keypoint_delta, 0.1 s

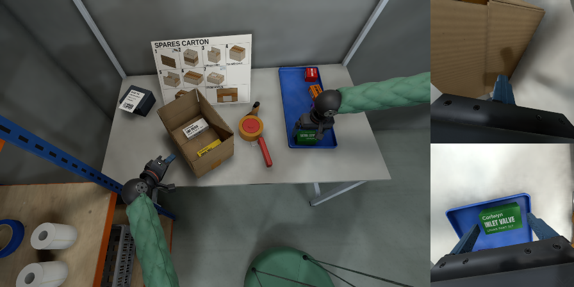R 341 788 423, 0 100 0, -100 0 1, 101. L -217 758 316, 35 52 78, -48 81 -33, 0. Base. Camera 845, -5 90 44, 100 6 0

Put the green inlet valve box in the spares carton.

R500525499499499501499499500 L500500500 B500500500
